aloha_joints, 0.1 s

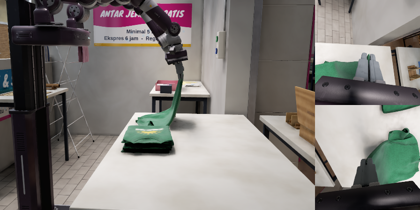R joints -14 79 -8 60 0 37 -76, 634 -47 278, 19 5 -98, -98 1 -19, 3. L joints -4 59 28 58 -81 35 -24, 641 281 296, 43 55 -72, 90 -24 36, 6. Torso joints 982. Base. Camera 614 -1481 400, -6 98 -18, 100 6 1
[-0.063, 1.036, 0.484, 1.007, -1.417, 0.618, -0.410, 0.07, -0.243, 1.385, -0.141, 1.050, -0.001, 0.648, -1.324, 0.03, 0.982, 0.000, 0.000, 0.000]

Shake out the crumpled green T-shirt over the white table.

[-0.062, 1.038, 0.486, 1.003, -1.424, 0.615, -0.406, 0.04, -0.244, 1.398, -0.145, 1.031, -0.002, 0.658, -1.319, 0.00, 0.982, 0.000, 0.000, 0.000]
